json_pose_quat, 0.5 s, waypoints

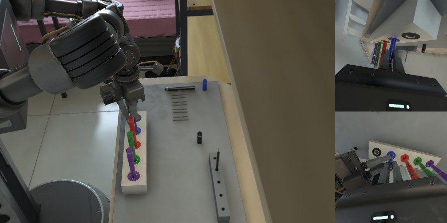R 429 -196 1036, 0 1 -100, 24 -97 -1, 11. L 426 -185 994, 20 -85 -48, 97 23 0, 11. Base. Camera 382 -942 1742, 14 70 -70, 97 -24 -4
{"right": {"position": [0.429, -0.196, 1.036], "rotation": [0.003, -0.992, -0.123, 0.000], "gripper": 0.011}, "left": {"position": [0.426, -0.185, 0.994], "rotation": [0.398, 0.535, 0.675, -0.315], "gripper": 0.011}, "base": [0.000, 0.000, 0.000]}

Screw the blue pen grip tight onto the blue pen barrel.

{"right": {"rotation": [0.003, -0.881, 0.473, 0.001], "gripper": 0.000}, "left": {"rotation": [0.396, 0.534, 0.676, -0.317], "gripper": 0.000}}
